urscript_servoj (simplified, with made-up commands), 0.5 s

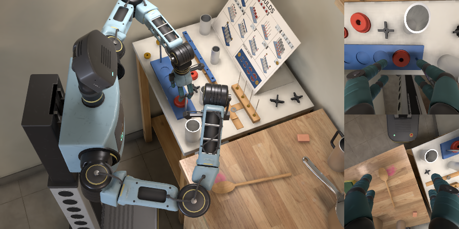R joints 85 17 -65 100 89 -114 -8, 411 -17 251, 0 0 -100, 0 100 0, 112, tips 19 -66 131, 19 66 131, -19 66 131, -19 -66 131. L joints 58 81 -68 139 -101 87 -11, 327 263 97, 1 0 -100, 37 -93 1, 55, tips 19 36 131, 19 -35 131, -19 -36 130, -19 36 131. Torso joints 756. Base. Camera 271 -752 1550, 1 53 -85, 100 -1 0
right: servoj([1.4826, 0.2917, -1.1422, 1.7398, 1.5504, -1.9834, -0.1465])
right: rq_move(0)
right: set_thumb([0.019, -0.066, 0.131])
right: set_index([0.019, 0.066, 0.131])
right: set_middle([-0.019, 0.066, 0.131])
right: set_ring([-0.019, -0.066, 0.131])
left: servoj([1.0165, 1.4114, -1.1846, 2.4221, -1.7542, 1.5201, -0.1989])
left: rq_move(129)
left: set_thumb([0.019, 0.036, 0.131])
left: set_index([0.019, -0.035, 0.131])
left: set_middle([-0.019, -0.036, 0.130])
left: set_ring([-0.019, 0.036, 0.131])
set_torso([0.756])
set_base([0.000, 0.000, 0.0000])

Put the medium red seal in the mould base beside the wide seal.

right: servoj([1.4829, 0.2910, -1.1424, 1.7384, 1.5499, -1.9833, -0.1472])
left: servoj([1.0464, 1.5676, -1.1059, 2.2390, -1.6082, 1.5242, -0.9179])
left: rq_move(127)
left: set_thumb([0.019, 0.037, 0.131])
left: set_index([0.019, -0.036, 0.131])
left: set_middle([-0.019, -0.037, 0.131])
set_base([0.000, 0.000, -0.0004])
